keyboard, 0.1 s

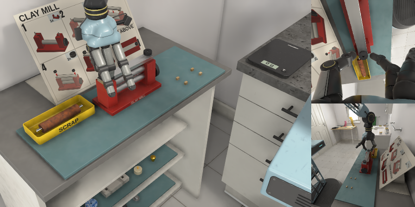R -149 586 866, 0 100 0, 52 0 -85, 39, tips 0 -32 176, 30 125 157, 0 30 178, -30 124 157. Camera 736, 1 63 77, 100 -1 0

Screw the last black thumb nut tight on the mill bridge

> r1 q11 x1
